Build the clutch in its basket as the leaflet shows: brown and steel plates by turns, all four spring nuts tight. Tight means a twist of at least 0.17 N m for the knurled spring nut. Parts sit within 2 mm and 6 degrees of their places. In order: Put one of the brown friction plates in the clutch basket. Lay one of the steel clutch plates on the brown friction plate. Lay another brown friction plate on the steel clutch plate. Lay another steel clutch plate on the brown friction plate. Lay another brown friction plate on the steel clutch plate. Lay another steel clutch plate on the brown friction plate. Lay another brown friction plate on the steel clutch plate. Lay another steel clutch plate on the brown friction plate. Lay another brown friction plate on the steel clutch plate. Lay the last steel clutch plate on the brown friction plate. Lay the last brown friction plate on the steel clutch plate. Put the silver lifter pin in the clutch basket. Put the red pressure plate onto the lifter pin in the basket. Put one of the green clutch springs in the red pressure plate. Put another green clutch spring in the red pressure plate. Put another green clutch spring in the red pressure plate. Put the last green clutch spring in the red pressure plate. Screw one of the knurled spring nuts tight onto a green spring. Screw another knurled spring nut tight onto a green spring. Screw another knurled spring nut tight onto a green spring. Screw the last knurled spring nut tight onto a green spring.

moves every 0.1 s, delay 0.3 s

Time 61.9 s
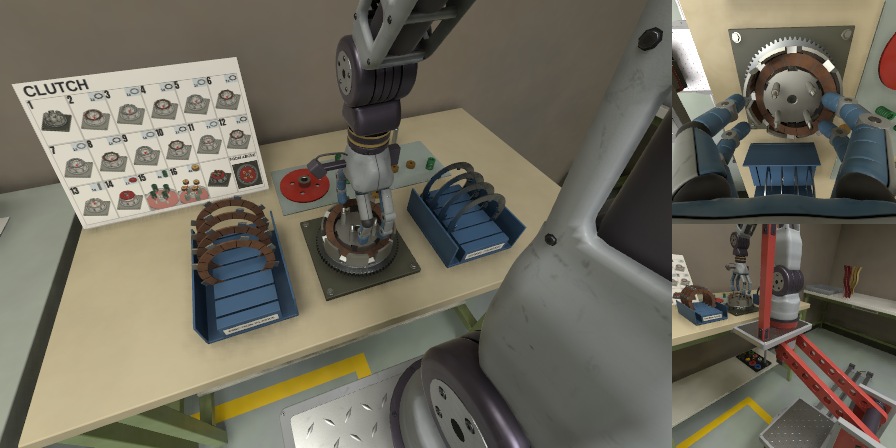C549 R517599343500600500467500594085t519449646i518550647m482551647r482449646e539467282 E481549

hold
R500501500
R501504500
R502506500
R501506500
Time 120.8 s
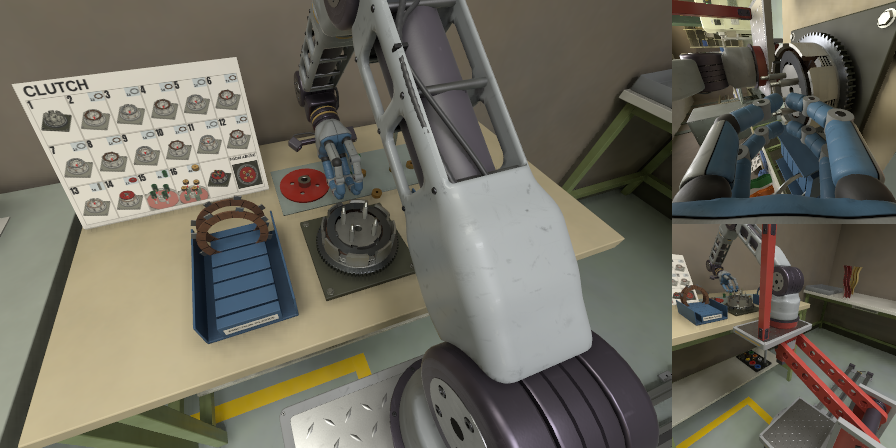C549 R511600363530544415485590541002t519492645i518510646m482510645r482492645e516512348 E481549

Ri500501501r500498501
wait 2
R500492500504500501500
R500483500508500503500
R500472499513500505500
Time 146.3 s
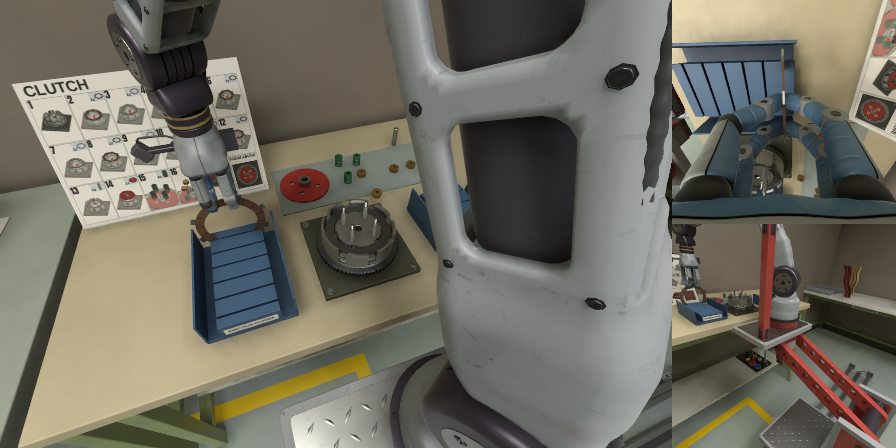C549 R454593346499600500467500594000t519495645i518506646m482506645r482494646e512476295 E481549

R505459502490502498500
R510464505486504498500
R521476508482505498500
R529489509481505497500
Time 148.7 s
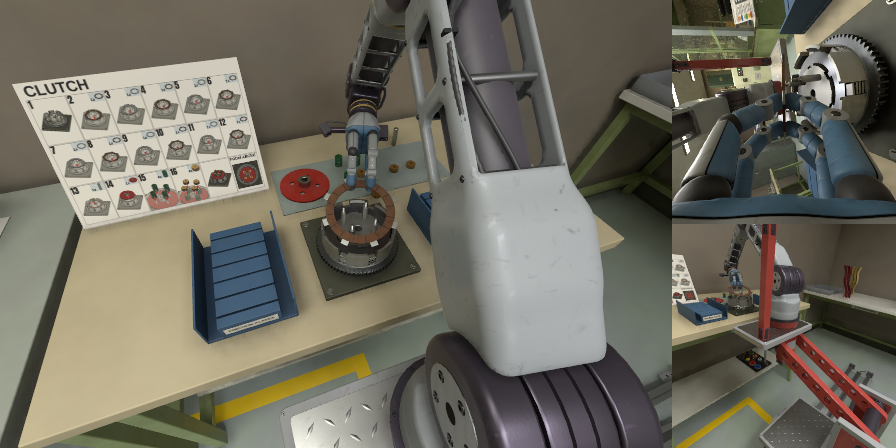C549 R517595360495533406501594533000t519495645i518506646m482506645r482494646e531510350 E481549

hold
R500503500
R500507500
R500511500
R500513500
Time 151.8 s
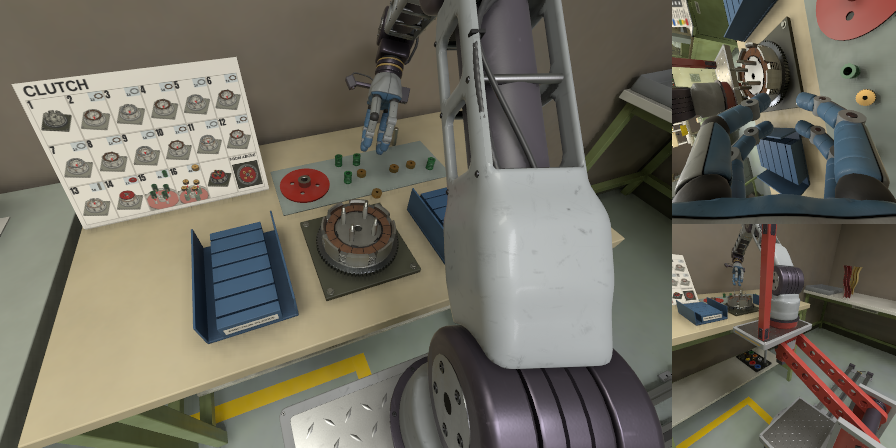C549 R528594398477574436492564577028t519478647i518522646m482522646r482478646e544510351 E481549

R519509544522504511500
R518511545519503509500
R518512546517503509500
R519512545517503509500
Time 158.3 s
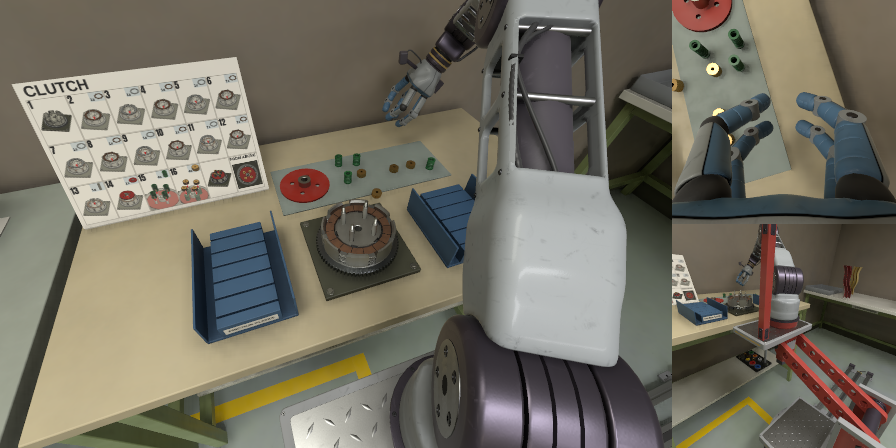C549 R544604442445584496493500600028t518478646i518522647m482522647r482478646e562521357 E481549

R517483491501491497500t500493500i500507500m500507500r500493500
R529475486502486496500t500490500i500510500m500510500r500490500
R537476483502482495500t500489500i500512500m500512500r500489500
R546479480504480495500t500489500i500512500m500512500r500488500
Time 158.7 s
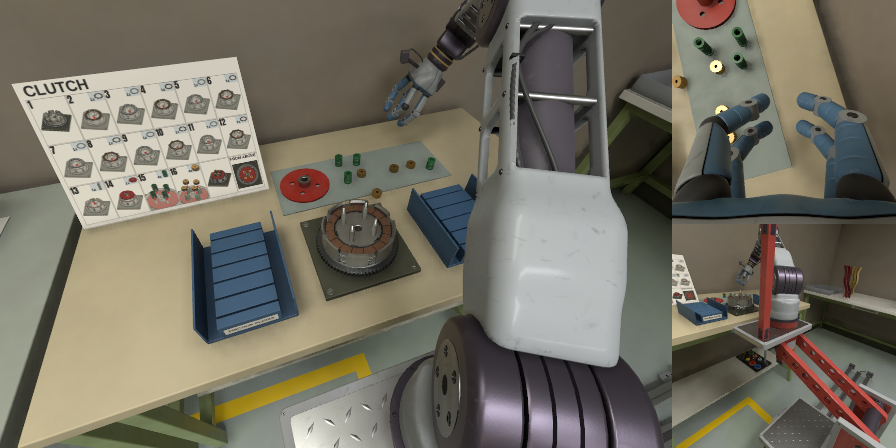C549 R546602441447584494489500599031t518476646i518523647m482523647r482477647e562521356 E481549

R551485478505480496500t500489500i500512500m500512500r500488500
R553489478505480496500t500489500i500512500m500512500r500488500
R552491480505480496500t500489500i500512500m500512500r500488500
R551491481506480496500t500489500i500512500m500512500r500488500
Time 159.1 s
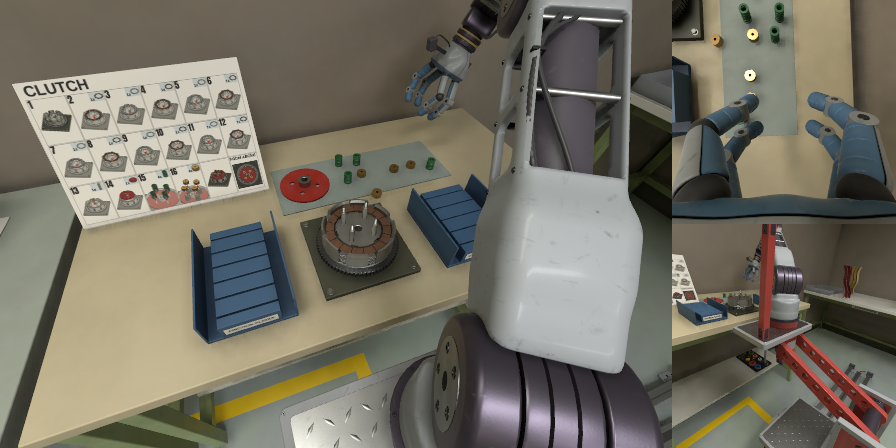C549 R565592433455588486462496592060t518461647i518538647m482538647r482462647e569516352 E481549

R551490479506481496500t500488500i500512500m500512500r500488500
R551490477506481496500t500488500i500512500m500512500r500488500
R552492477506480496500t500489500i500512500m500512500r500488500
R554491478506480497500t500488500i500512500m500512500r500488500
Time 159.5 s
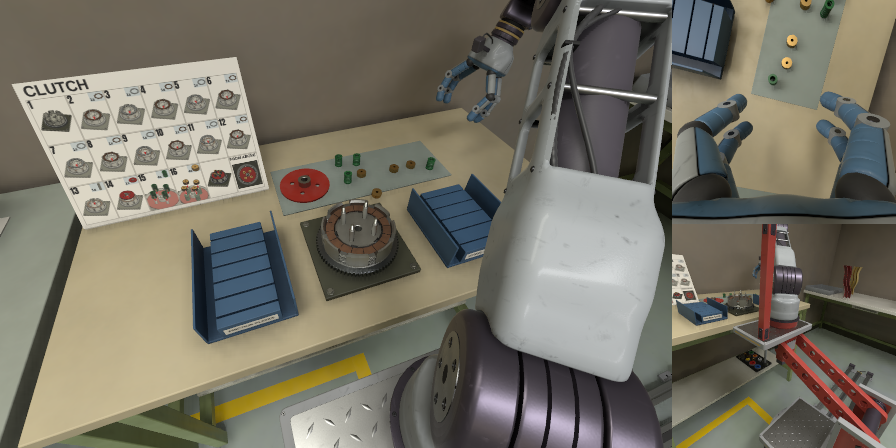C549 R584589426463591483441491580085t518449647i518550647m482550647r482450647e574515350 E481549

R554490479506481496500t500488500i500511500m500511500r500488500
R554490479506481496500t500489500i500511500m500511500r500489500
R552490478506480496500t500494500
R553491478505480496500r500497500
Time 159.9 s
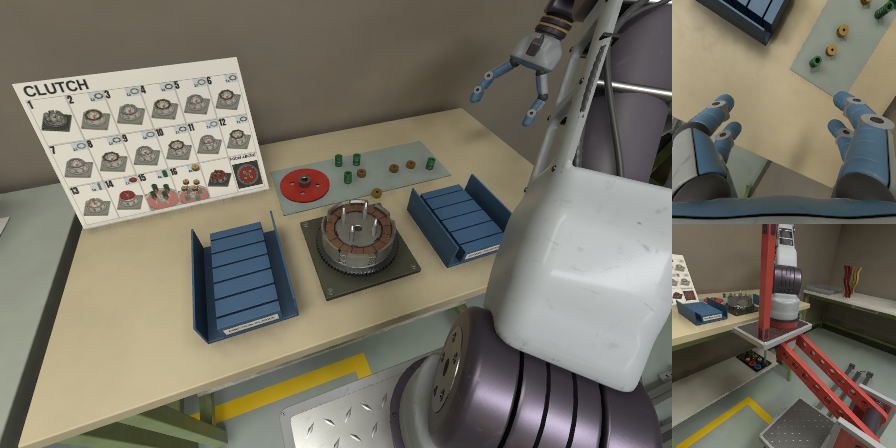C549 R608585416473595482419488558119t518432647i518567647m482567647r482433647e584511343 E481549

R553491478506481496500
R553492478506481496500
R552492476506481496500
R552493477506480496500
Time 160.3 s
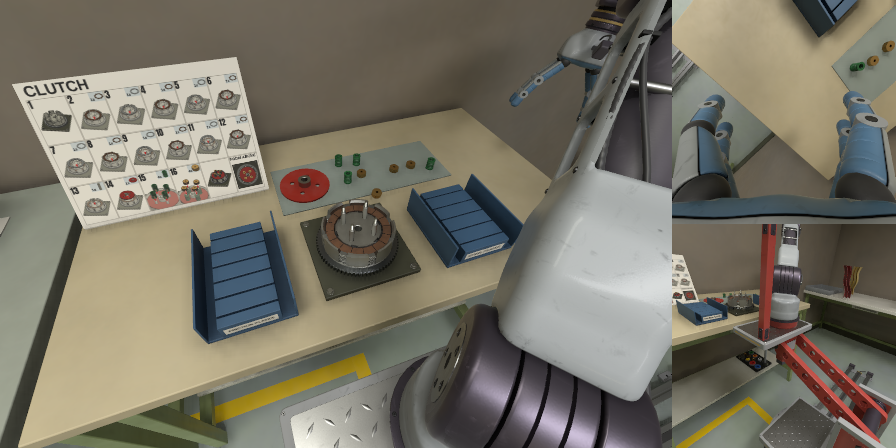C549 R630581407483597484406488532126t518426647i518574647m482574647r482426647e591509337 E481549

R554494478506480496500
R554494478506480496500
R554492478506481496500
R553490477506481496500
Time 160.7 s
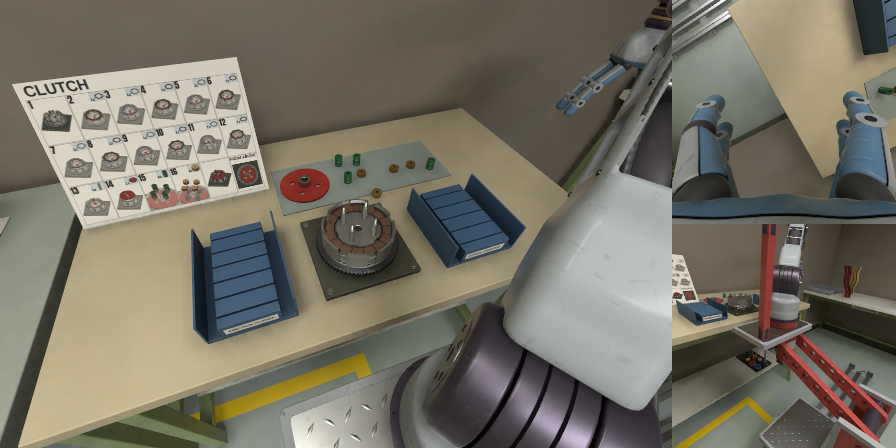C549 R652578398491599489400491505126t518426647i518574647m482574647r482426647e598508331 E481549

R551491478506482496500
R542492481505485497500
R531495486504489498500
R517498492502493498500
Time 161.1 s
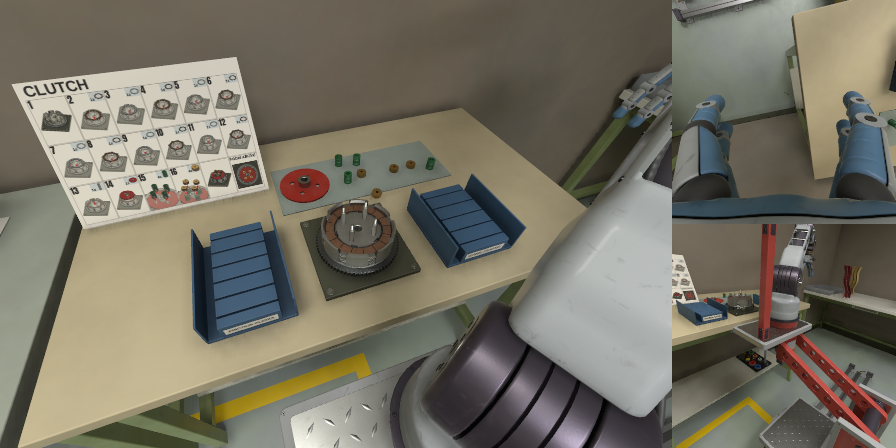C549 R673575389498600497403497478126t518426647i518574647m482574647r482426647e607511326 E481549

R507499497
hold
hold
hold
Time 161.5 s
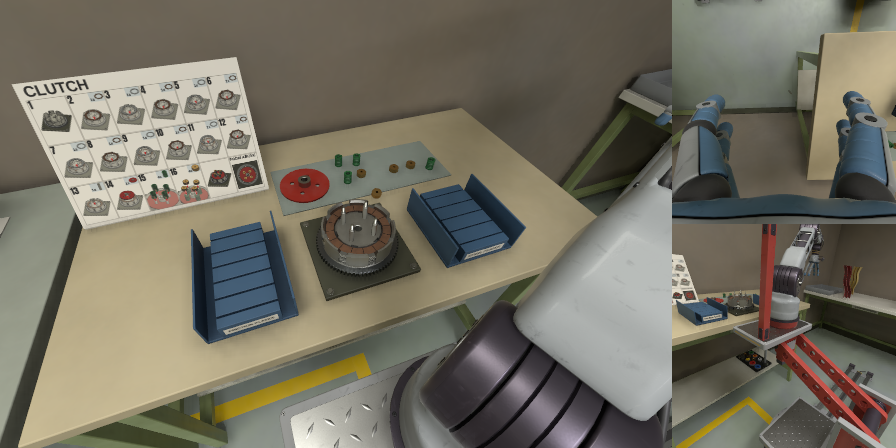C549 R682573386500600500406500467126t518426647i518574647m482574647r482426647e611512323 E481549

hold
R499500500
hold
R499500500
R499500500 B500499500
R498500499
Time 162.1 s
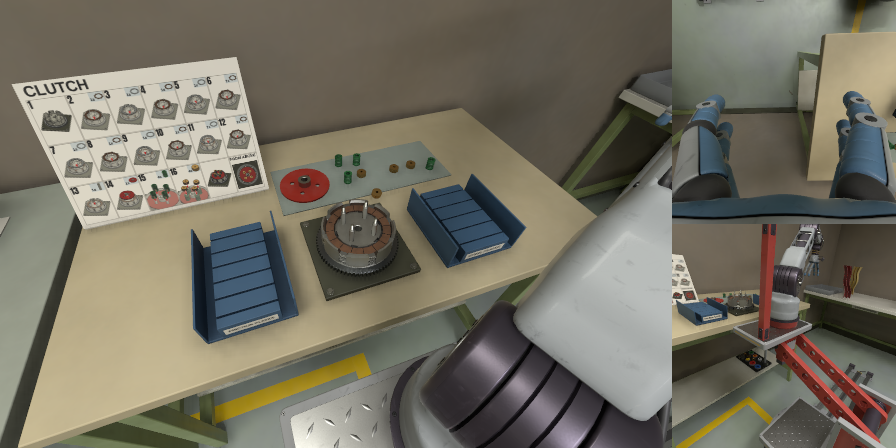C549 R682573386500600500406500467126t518426647i518574647m482574647r482426647e611512323 E481549

R498500499 B500498500
R497500499 B500497500
R497500499 B500496500
R497500499 B500496500
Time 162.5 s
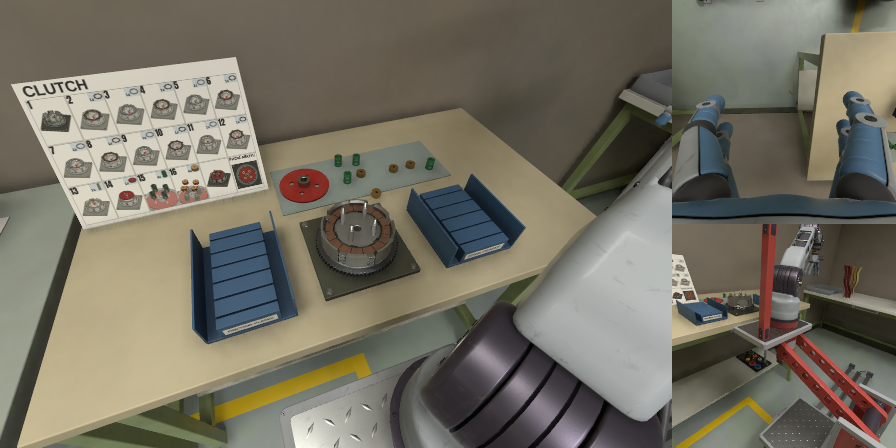C549 R681573385500600500406500467126t518426647i518574647m482574647r482426647e610511323 E481549

R497500499 B500497500
R497500499 B500496500
R496499498 B500496500
R495500498 B500495500
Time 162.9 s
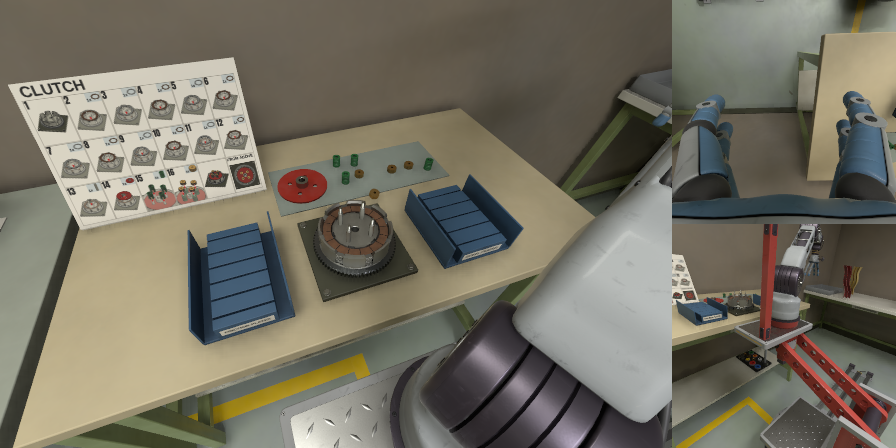C549 R680573385500600500406500467126t518426647i518574647m482574647r482426647e609510322 E481549

R495500499 B500495500
R495500499 B500494500
R494500498 B500494500
R494499498 B500494500
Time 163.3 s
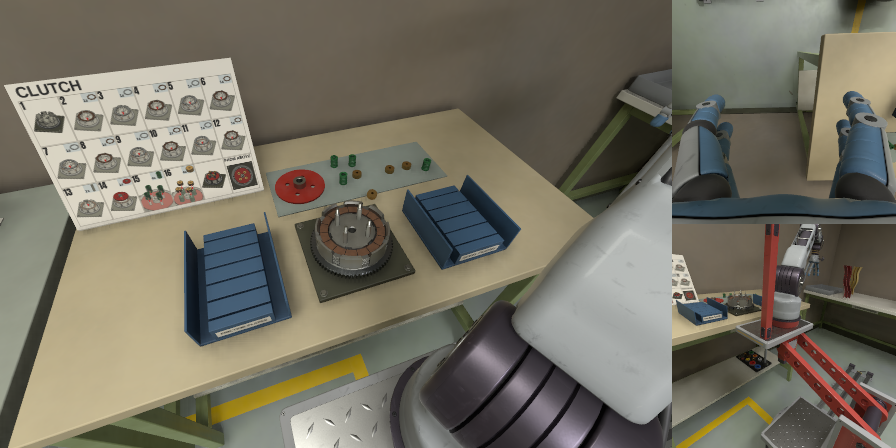C549 R678573384500600500406500467126t518426647i518574647m482574647r482426647e608508321 E481549

R493500498 B500493500
R494501498 B500493500
R493500497 B500492500
R493500498 B500492500
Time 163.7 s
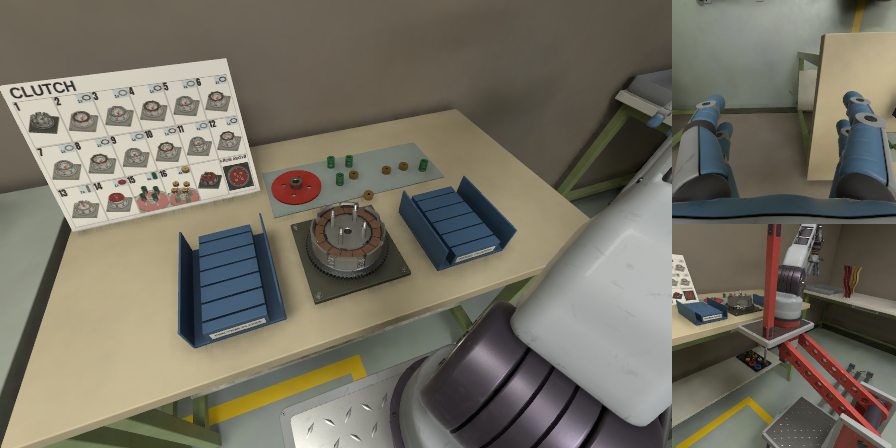C549 R676573384500600500406500467126t518426647i518574647m482574647r482426647e606505320 E481549

R492500498 B500492500
R492500498 B500492500
R491499497 B500491500
R491500497 B500490500
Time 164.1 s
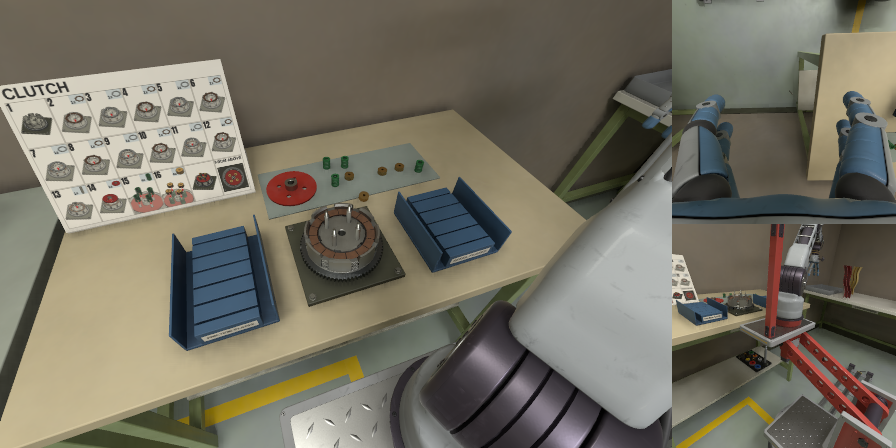C549 R673573383500600500406500467126t518426647i518574647m482574647r482426647e604502319 E481549

R491500497 B500490500
R491500496 B500490500
R491500496 B500490501
R490500496 B500490501
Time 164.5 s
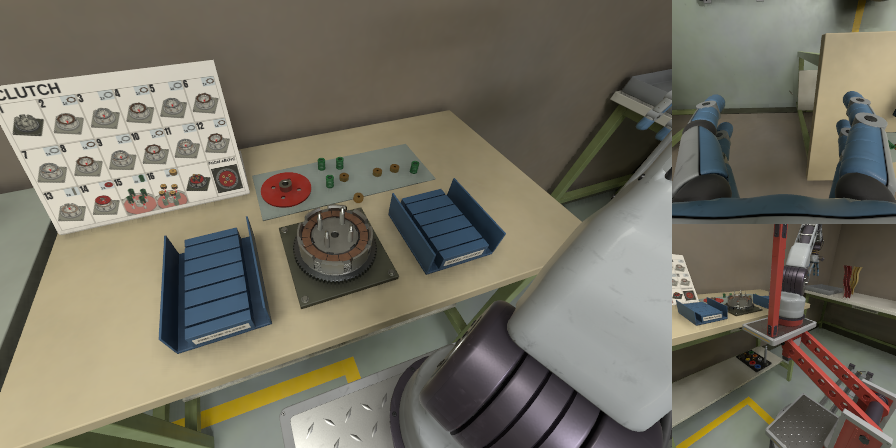C549 R670573382500600500406500467126t518426647i518574647m482574647r482426647e601499318 E481549

R490500497 B500489500
R490500497 B500489500
R489500497 B500488500
R488499496 B500488500
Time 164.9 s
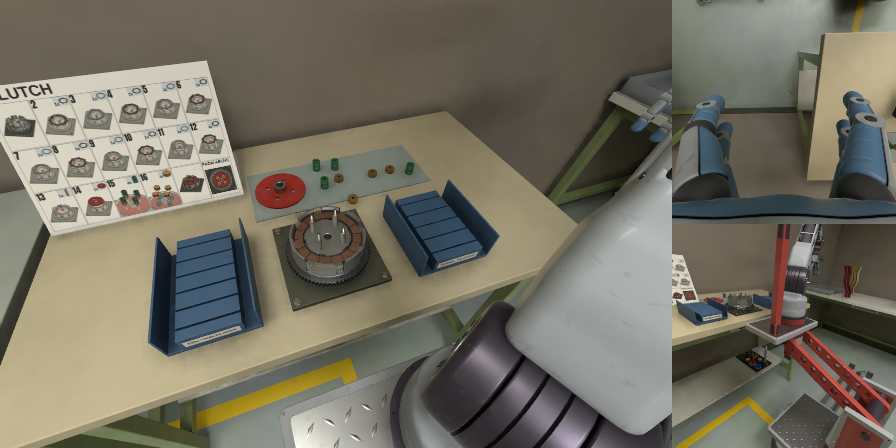C549 R665573380500600500406500467126t518426647i518574647m482574647r482426647e598495316 E481549

R489500496 B499487500
R489500496 B499487500
R488499496 B500487500
R487501497 B501487500
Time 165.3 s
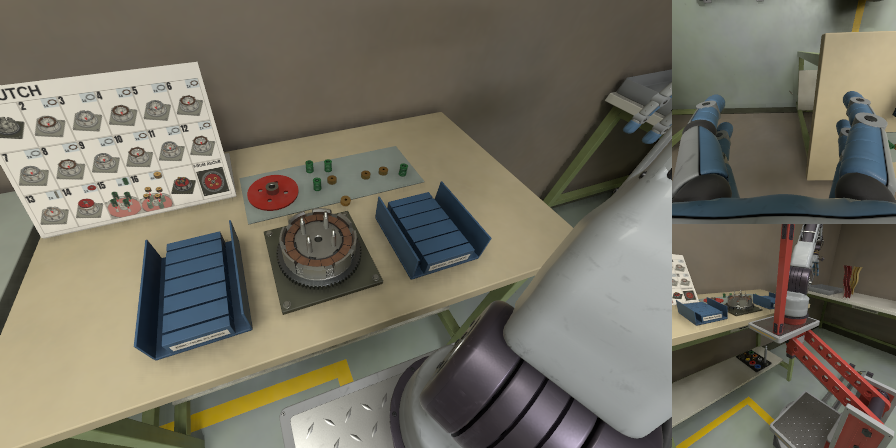C549 R661573378500600500406500467126t518426647i518574647m482574647r482426647e595492314 E481549

R487499495 B500487500
R487500495 B500487500
R488500495 B500486500
R487501496 B500485500
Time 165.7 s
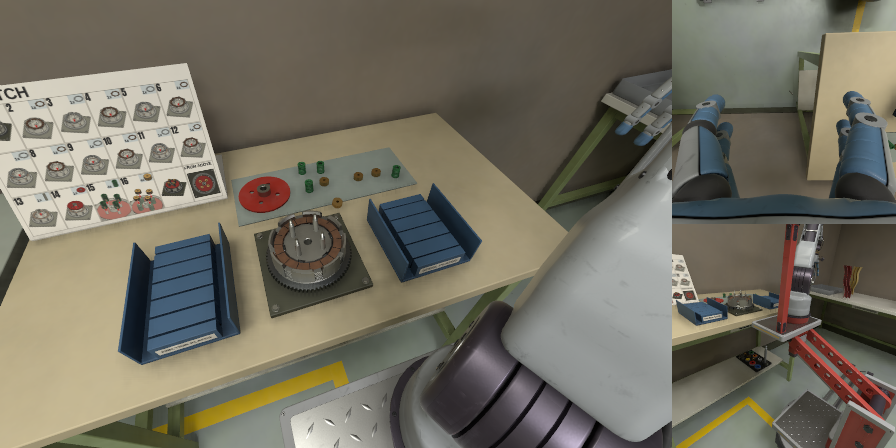C549 R657573377501600500406500467126t518426647i518574647m482574647r482426647e592489312 E481549

R487500495 B500485500
R485499496 B500485500
R485500495 B500485500
R486500495 B500485500
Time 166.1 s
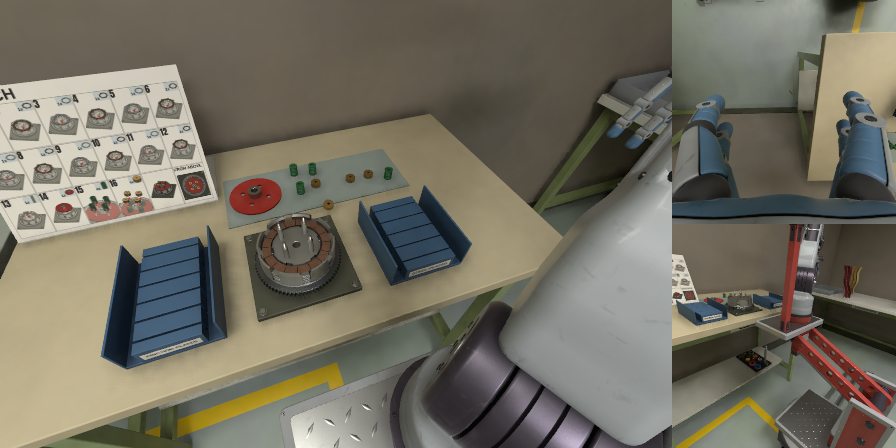C549 R652573375500600500406500467126t518426647i518574647m482574647r482426647e588486310 E481549

R486500495 B500485500
R486500495 B500484501
R485500495 B500484500
R485500495 B500484500
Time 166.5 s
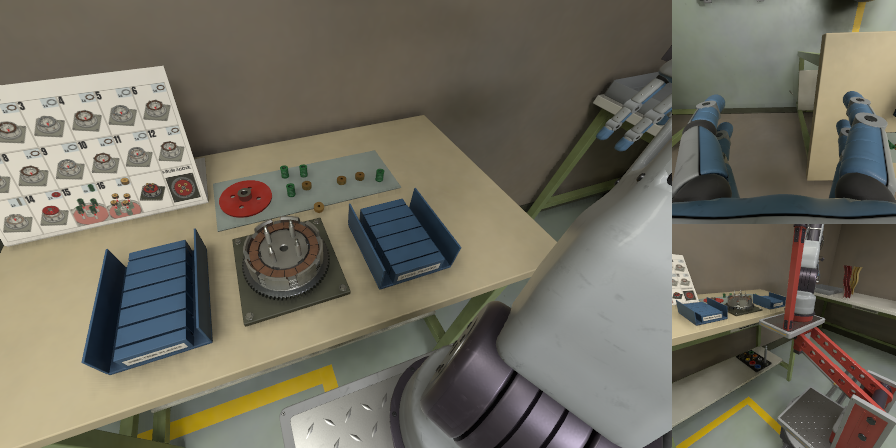C549 R645573373501600500406500467126t518426647i518574647m482574647r482426647e584482307 E481549

R485500494 B500484500
R484500495 B500483501
R484499495 B499483500
R484499495 B500483500
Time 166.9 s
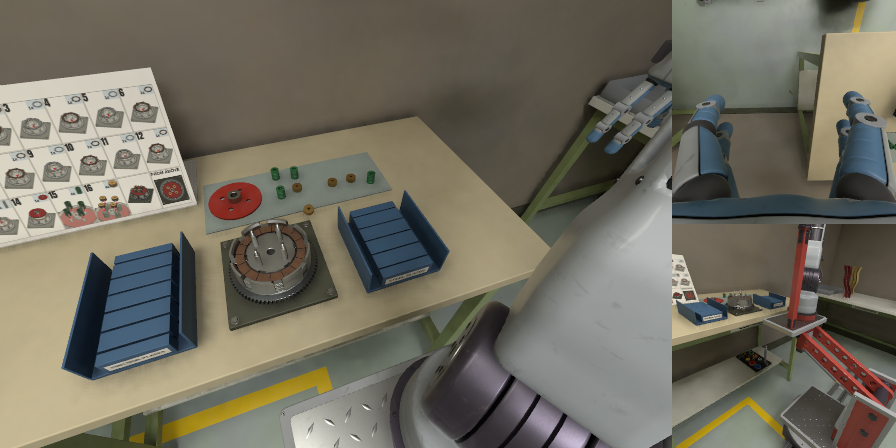C549 R639573371501600500406500467126t518426647i518574647m482574647r482426647e580479304 E481549

R484500494 B500483500
R483501495 B500482500
R484499493 B500482500
R484501496 B500482500
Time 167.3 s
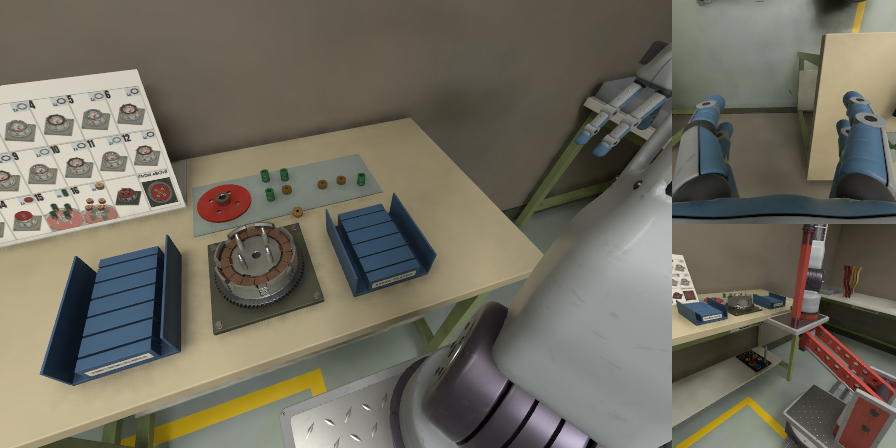C549 R633573369501600500406500467126t518426647i518574647m482574647r482426647e576477301 E481549

R484499494 B499482500
R483500494 B500482500
R483500494 B500482500
R483500495 B500482501
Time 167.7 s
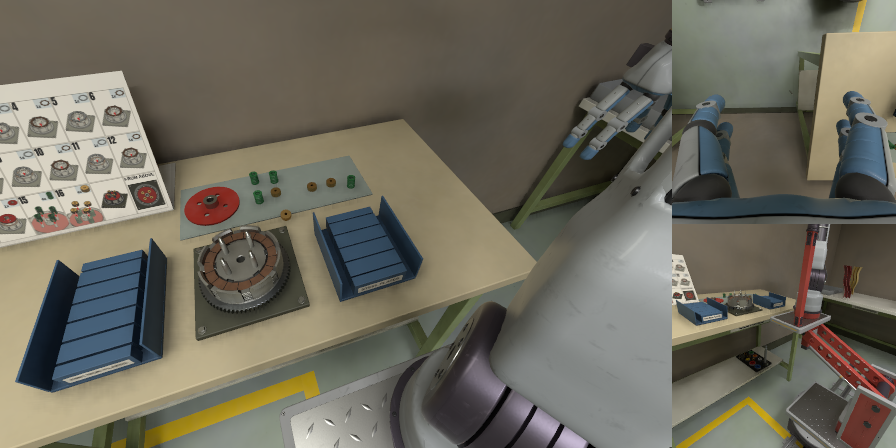C549 R626573366500600500406500467126t518426647i518574647m482574647r482426647e571474298 E481549

R483500494 B500482500
R482500495 B500481500
R483500493 B500481500
R483500494 B500481500
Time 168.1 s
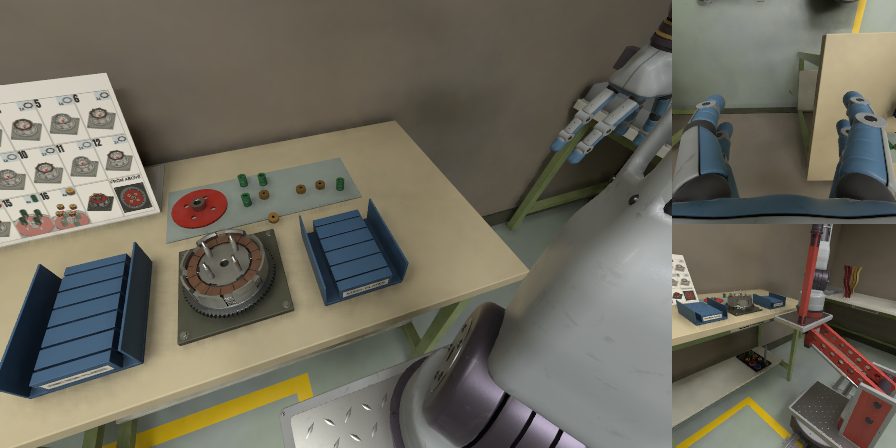C549 R619573364501600500406501467126t518426647i518574647m482574647r482426647e567472294 E481549

R482500494 B500481500
R482499494 B500481500
R482500495 B500481501
R483500494 B500481500
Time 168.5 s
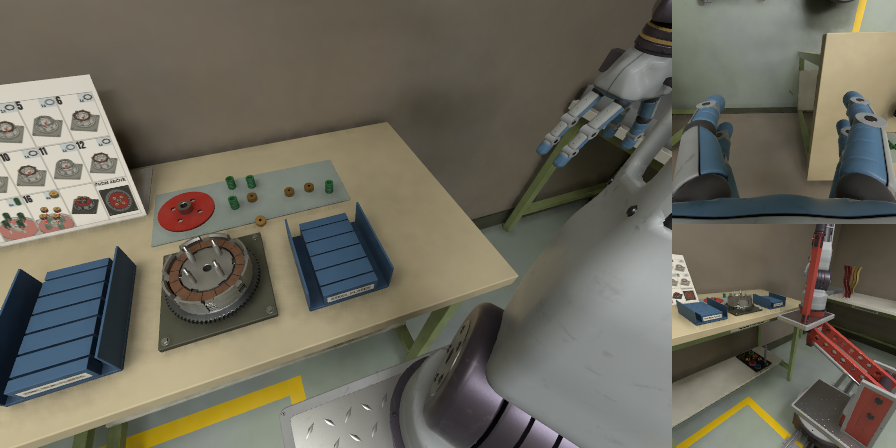C549 R612573361501600500406500467126t518426647i518574647m482574647r482426647e563471291 E481549

R483500494 B500481500
R482500494 B499481500
R482500494 B499481500
R482500494 B500480500
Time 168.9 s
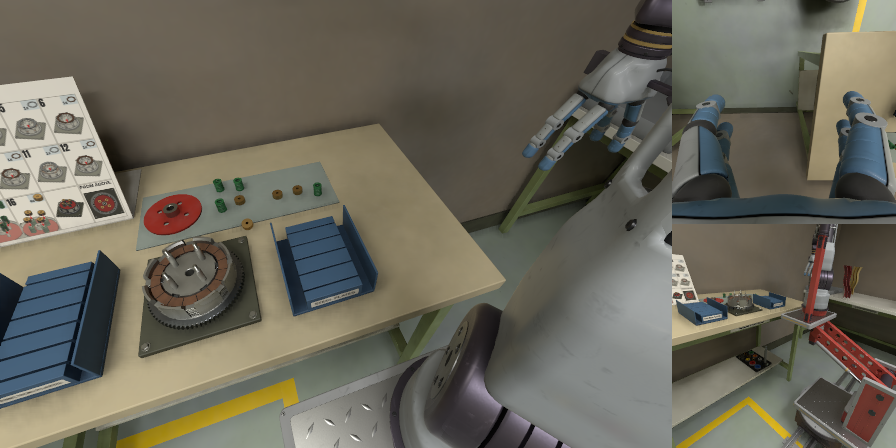C549 R605573359501600500406500467126t518426647i518574647m482574647r482426647e559469287 E481549

R482500494 B501480500
R482499493 B500480501
R482501494 B499481500
R482500493 B500481500
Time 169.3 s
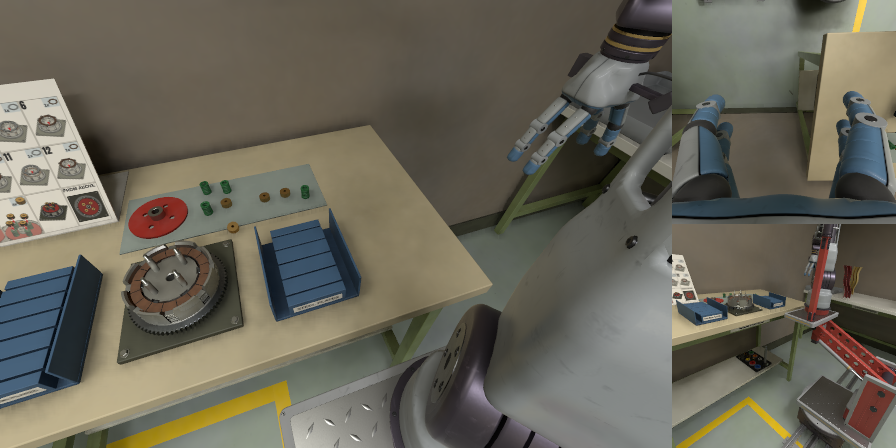C549 R598573356501600500406501467126t518426647i518574647m482574647r482426647e555468283 E481549

R482500494 B500481500
R482500494 B500481500
R482499494 B500481500
R482501495 B500480500
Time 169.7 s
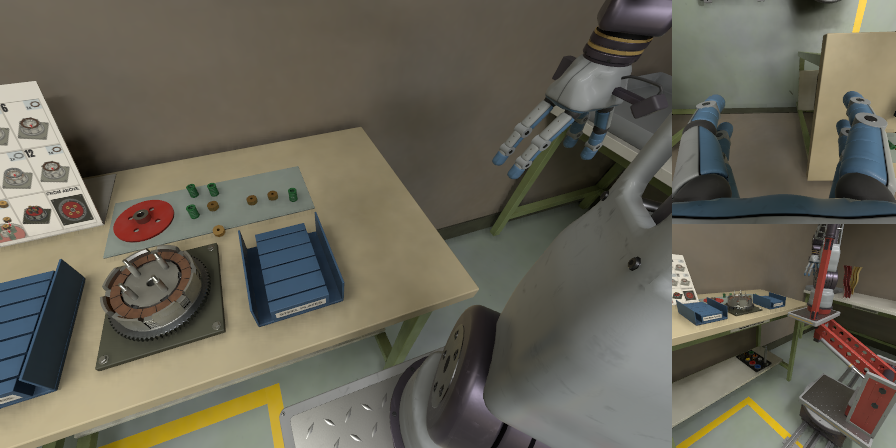C549 R590573354501600500406500467126t518426647i518574647m482574647r482426647e552467279 E481549

R482499493 B500480501
R482501494 B500481500
R482500494 B500481500
R483499493 B500481500
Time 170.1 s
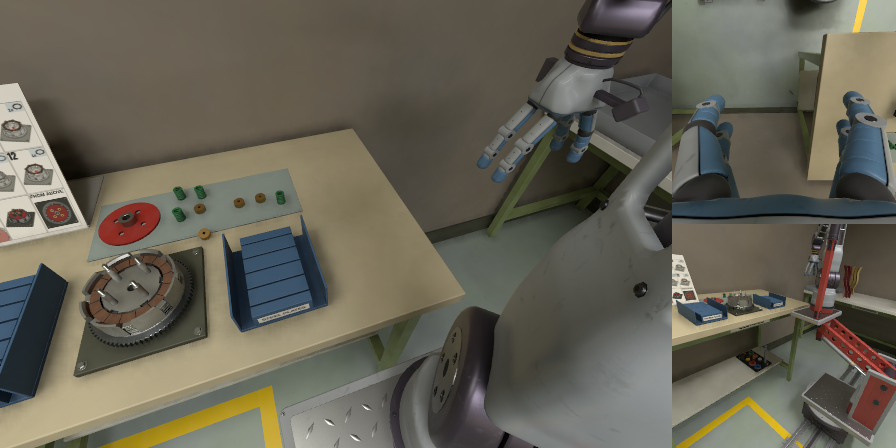C549 R584573352501600500406501467126t518426647i518574647m482574647r482426647e549466275 E481549

R482500494 B500481500
R482500494 B499481500
R482501495 B500481500
R483500494 B500481501
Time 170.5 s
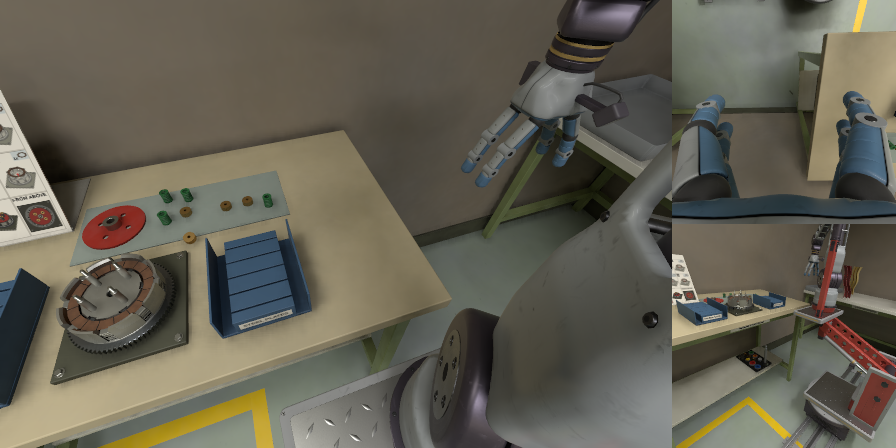C549 R577573349501600500406501467126t518426647i518574647m482574647r482426647e547466271 E481549

R483500494 B500481500
R483499493 B500481500
R483501495 B500481500
R483499494 B499482500
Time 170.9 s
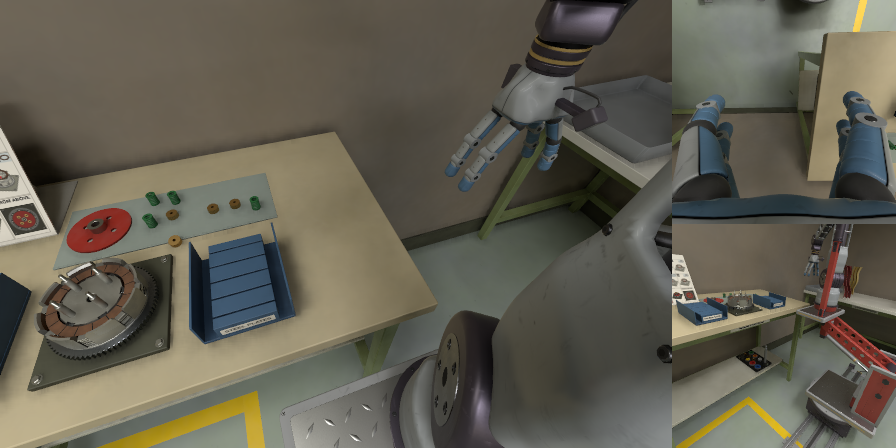C549 R570573347501600500406501467126t518426647i518574647m482574647r482426647e545466267 E481549

R483500495 B500482500
R483500494 B500482500
R483501494 B500482501
R484499493 B500482500
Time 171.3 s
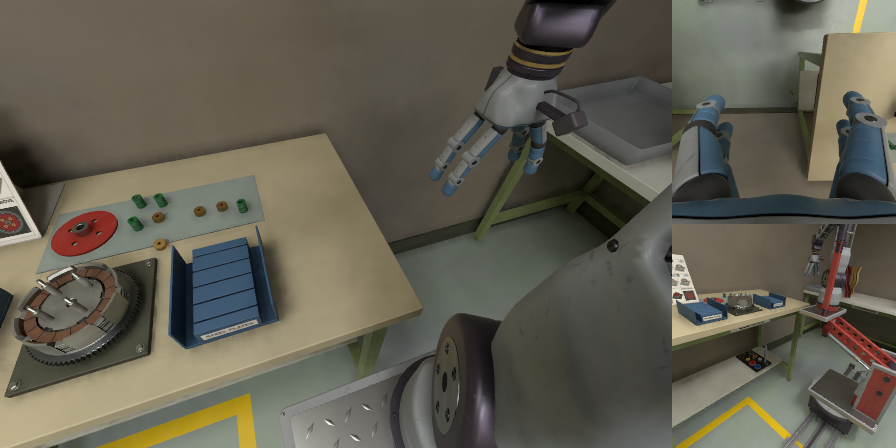C549 R562573344501600500406501467126t518426647i518574647m482574647r482426647e545466263 E481549

R483500496 B500482500
R485499495 B499483500
R484501495 B500483500
R484500494 B500483500
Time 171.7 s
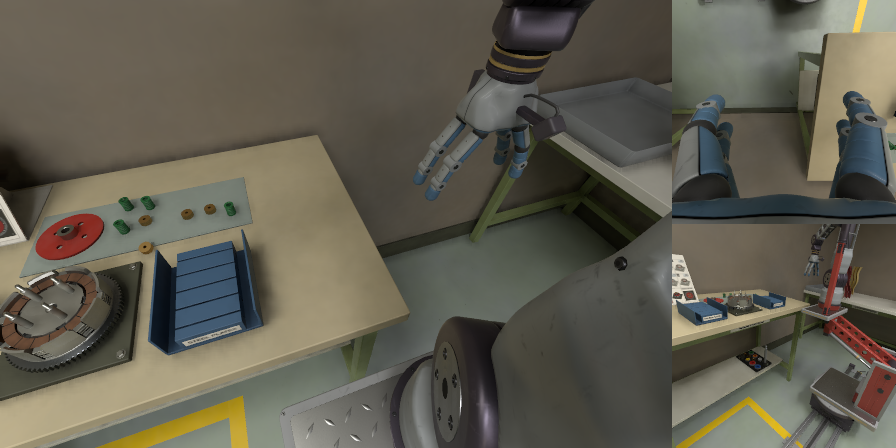C549 R555573341501600500406501467126t518426647i518574647m482574647r482426647e544466259 E481549

R484501495 B500483500
R485499494 B500483501
R485501496 B500484500
R485499494 B499484500
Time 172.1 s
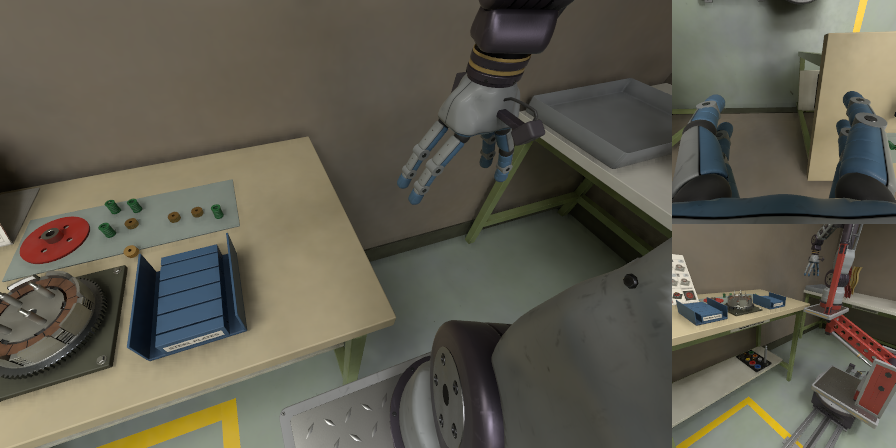C549 R549573339501600500406501467126t518426647i518574647m482574647r482426647e545466256 E481549

R485500495 B500484500
R485500494 B500484500
R485501496 B500484500
R486499495 B500484500
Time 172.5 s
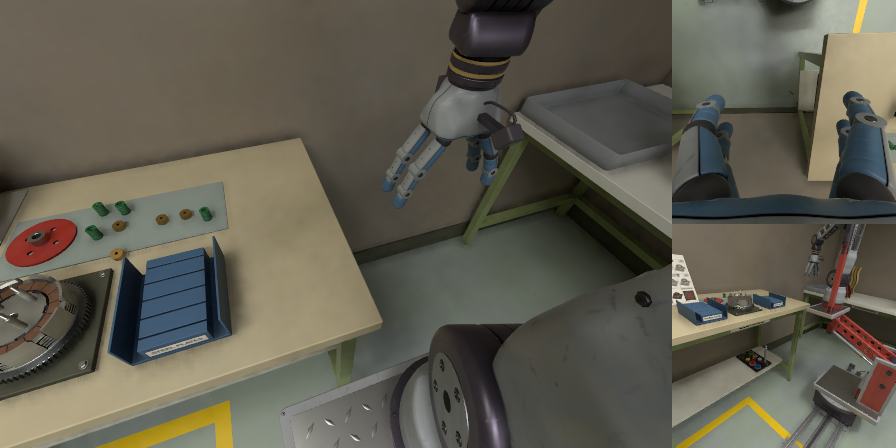C549 R543573337501600500406501467126t518426647i518574647m482574647r482426647e546466254 E481549

R486500496 B500485500
R487500494 B499485500
R486500495 B500486500
R487500496 B500485501
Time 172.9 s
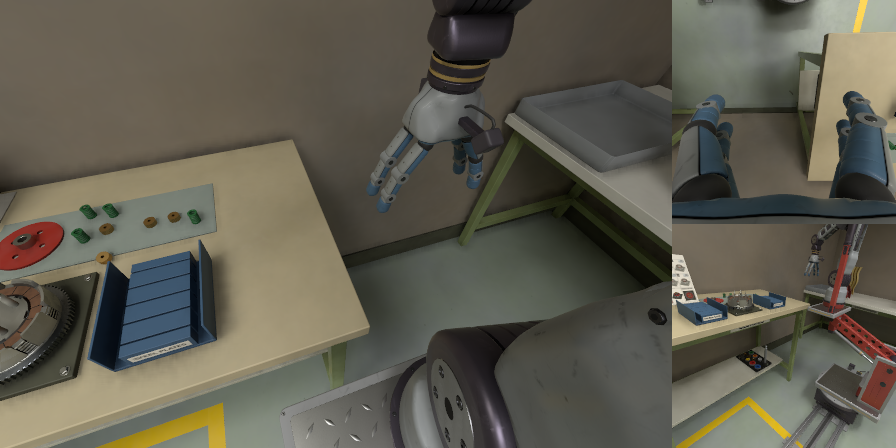C549 R537573335501600500406501467126t518426647i518574647m482574647r482426647e547467252 E481549

R487500496 B500486500
R488500495 B500486500
R487500496 B500487500
R488500496 B499487500
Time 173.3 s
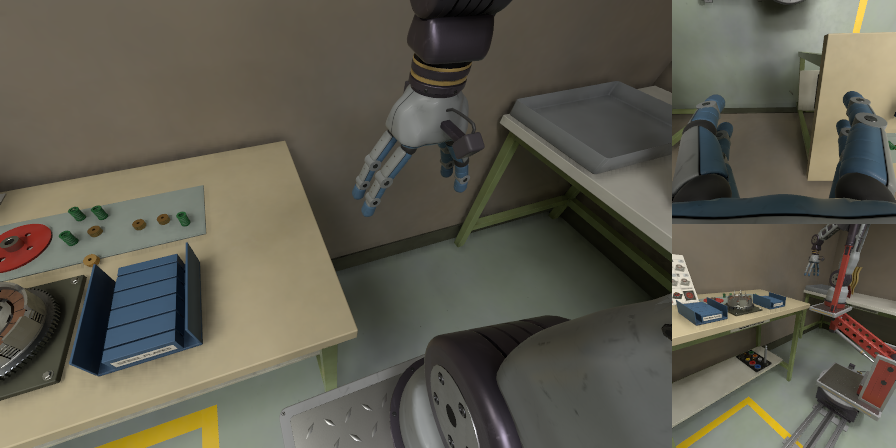C549 R532573333501600500406501467126t518426647i518574647m482574647r482426647e548467251 E481549

R488500496 B500487500
R489500496 B500487500
R488500496 B500488500
R489500496 B500488500
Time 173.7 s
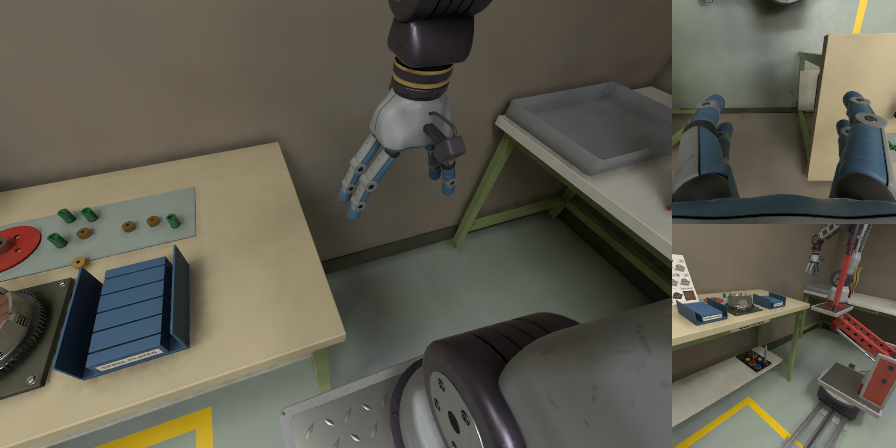C549 R527573332501600500406501467126t518426647i518574647m482574647r482426647e548467251 E481549

R489501497 B500488500
R490500496 B500488501
R490500497 B500489500
R490500497 B500490500
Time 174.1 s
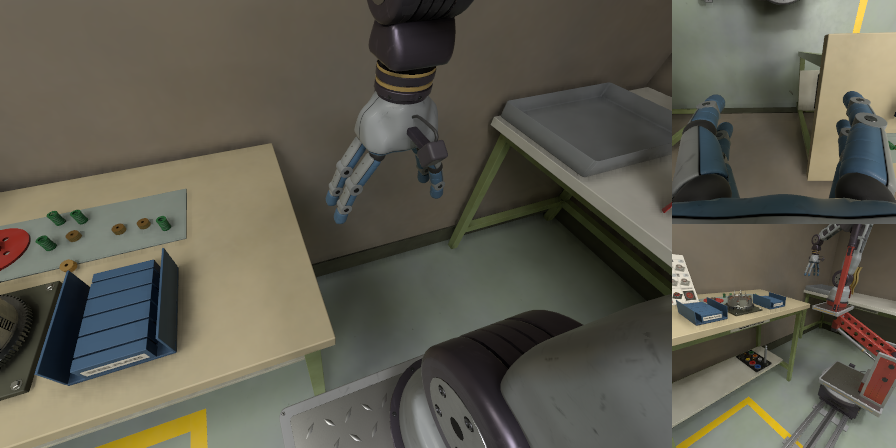C549 R522573330501600500406501467126t518426647i518574647m482574647r482426647e550467251 E481549

R490500496 B500490500
R490500497 B500490500
R491500497 B499490500
R492500497 B500490500
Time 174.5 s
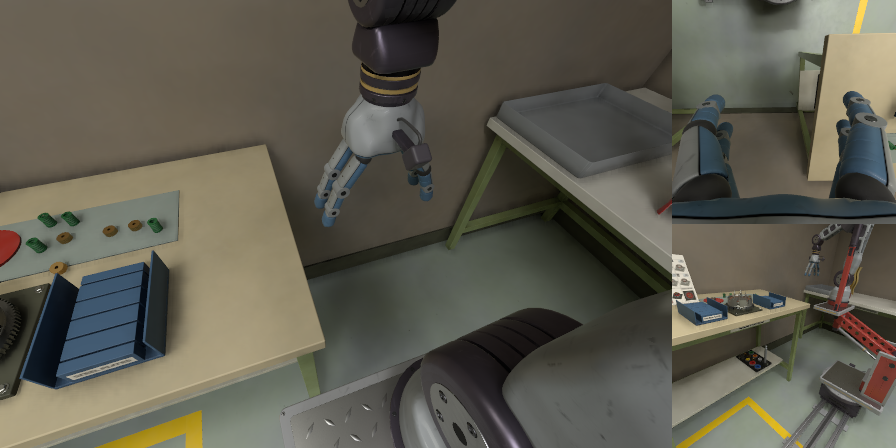C549 R518573328501600500406501467126t518426647i518574647m482574647r482426647e551467251 E481549

R492500497 B500491500
R492500498 B500491500
R492499497 B500492500
R492501498 B500492500
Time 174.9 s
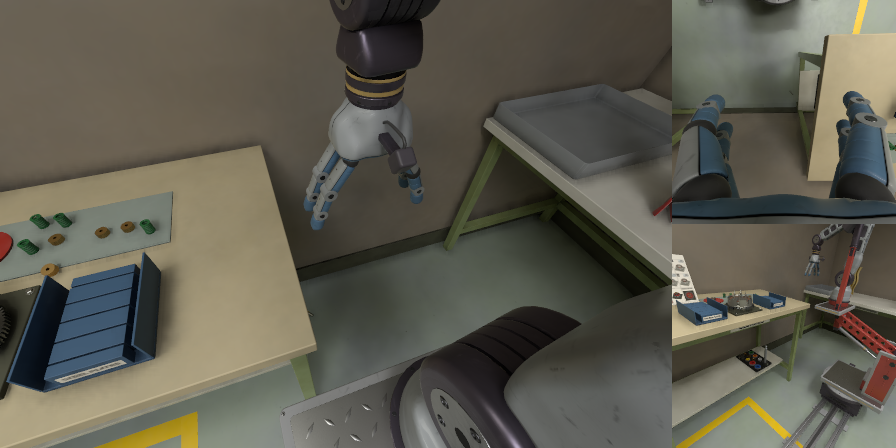C549 R515573327501600500406500467126t518426647i518574647m482574647r482426647e551467252 E481549

R493500497 B500493500
R494500498 B500493500
R494500498 B500493500
R494499497 B500493500
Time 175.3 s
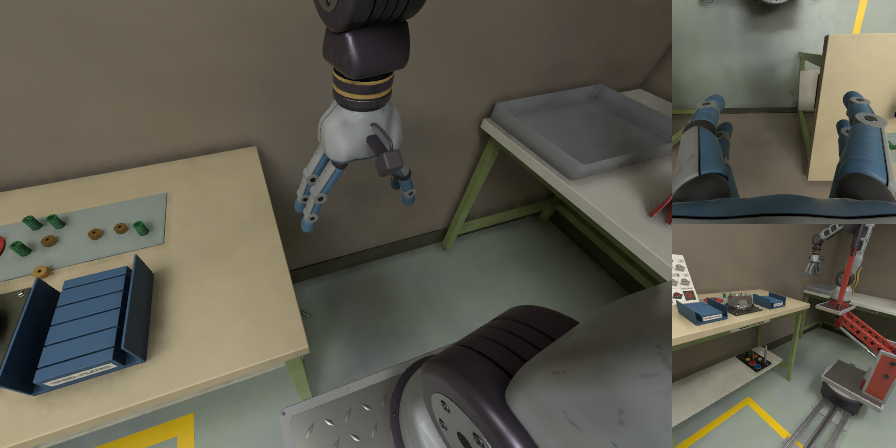C549 R512573326501600500406500467126t518426647i518574647m482574647r482426647e551467253 E481549

R494500499 B500494500
R495500498 B499494500
R495500499 B500495500
R495500498 B500495500
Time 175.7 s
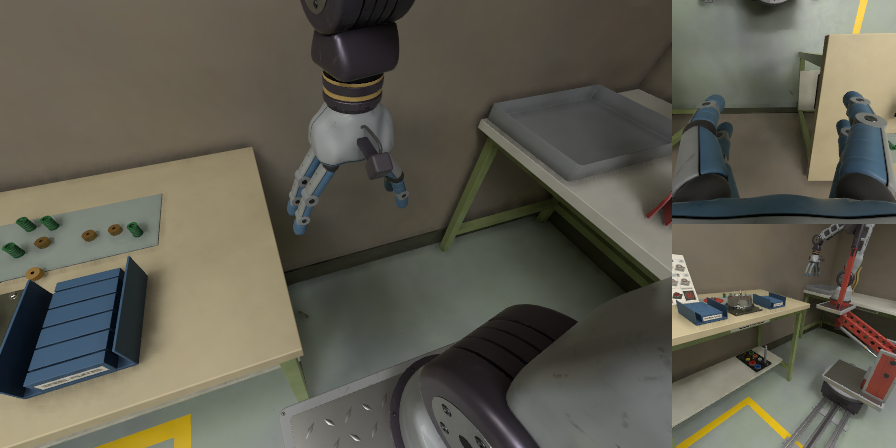C549 R509573325500600500406500467126t518426647i518574647m482574647r482426647e552467254 E481549

R495500499 B500496500
R497499498 B500496501
R497501500 B500496500
R497500499 B500496500
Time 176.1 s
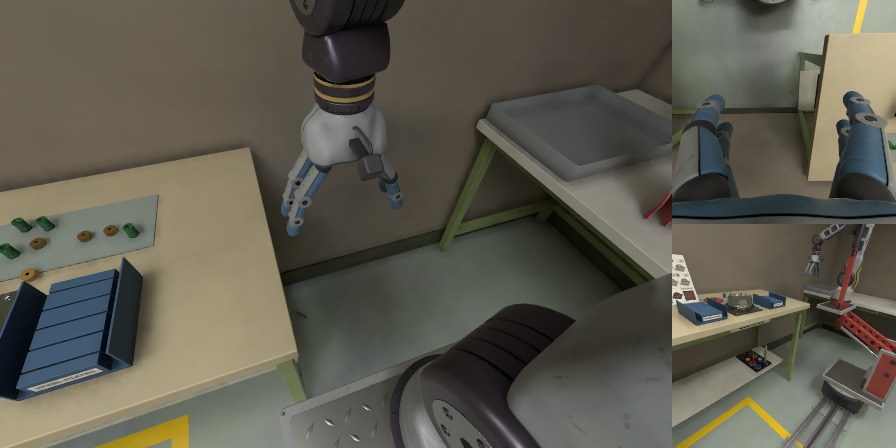C549 R507573325500600500406500467126t518426647i518574647m482574647r482426647e552467254 E481549

R497500499
R497500499 B500498500
R498500499 B499498500
hold
